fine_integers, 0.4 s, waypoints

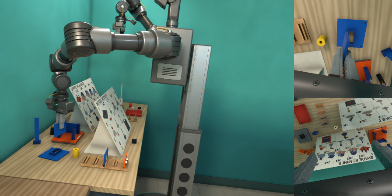R 354 -157 543, 0 0 -100, 0 100 0, 110. L 520 307 152, 0 0 -100, 93 -36 0, 4. Base. Camera 120 1257 546, 2 -97 -23, -99 -4 10
35353,-15681,54345,0,31404,27,11000,51959,30656,15168,25900,17694,-23,426,0,0,0

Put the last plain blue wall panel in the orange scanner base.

35345,-15689,54346,-1,31403,35,11000,53836,25125,15178,29165,11629,-79,8,0,0,-3
